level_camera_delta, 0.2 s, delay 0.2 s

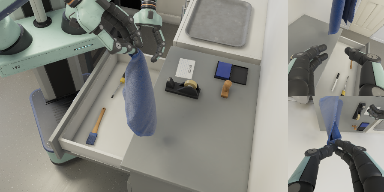R -32 495 577, 67 74 -9, 24 -10 97, 0, tips 0 -8 177, 15 7 178, -15 6 178. L 7 735 796, -7 65 -76, -98 -19 -7, 52, tips 0 38 176, 15 -37 178, -15 -37 178. Camera 1094, 0 78 63, 100 0 0

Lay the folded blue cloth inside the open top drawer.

R500500500t500532481i500474486m500474486 L485496473478527490501t500500500i500500500m500499500
